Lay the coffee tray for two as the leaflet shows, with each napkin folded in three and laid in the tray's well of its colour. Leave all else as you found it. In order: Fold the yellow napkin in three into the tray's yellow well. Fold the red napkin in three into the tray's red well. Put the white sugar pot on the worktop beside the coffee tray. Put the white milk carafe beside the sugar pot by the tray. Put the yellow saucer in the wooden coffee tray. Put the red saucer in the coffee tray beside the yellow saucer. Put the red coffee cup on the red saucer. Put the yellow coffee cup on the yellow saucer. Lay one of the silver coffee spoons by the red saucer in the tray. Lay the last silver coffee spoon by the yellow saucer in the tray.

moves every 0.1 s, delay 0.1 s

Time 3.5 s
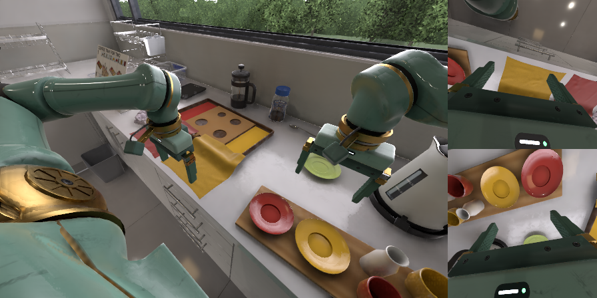C542 R555579304500600500423500564110e594519243 L467585322500600500423500564110e395539320 E540542

hold
B501503502
B502510507
L499500501 B504520513
B506530519
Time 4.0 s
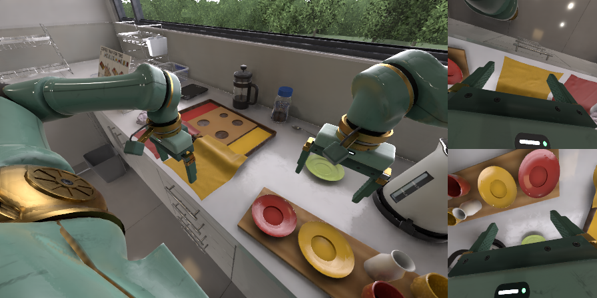C542 R555579305500600500423500564110e594519242 L467585322500600500423499564110e396539320 E540542

B507539525
B508546530
B509552534
B510557536
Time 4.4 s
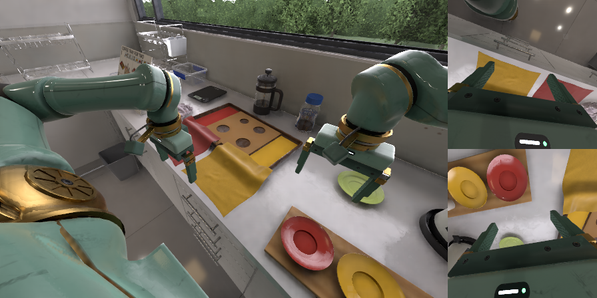C542 R555579305500600500423500564110e596519240 L467585322500600500423500564110e398539319 E540542

R499499500 B510559538
B510559538
B510558537
B510555535
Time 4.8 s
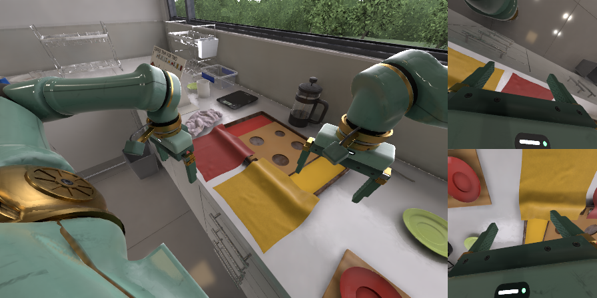C542 R555579304500600500423500564110e596519239 L467585322500600500423500564110e399539318 E540542

B509549532
B507542527
B506533521
B505523515
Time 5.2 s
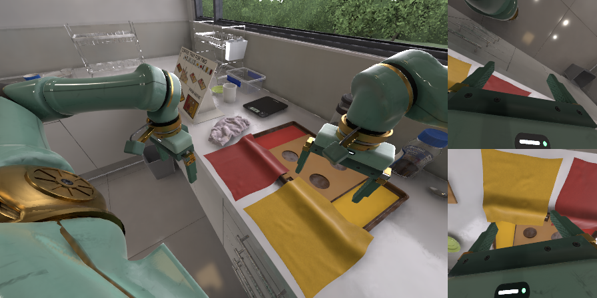C542 R556579304501600500423501564110e596519240 L467585322500600500423500564110e398539319 E540542

B503513509
hold
hold
hold
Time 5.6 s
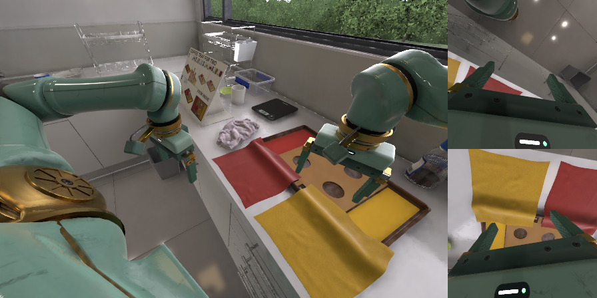C542 R556579304500600500423501564110e594519243 L467585322500600500423500564110e395539320 E540542

hold
R499500500
hold
hold
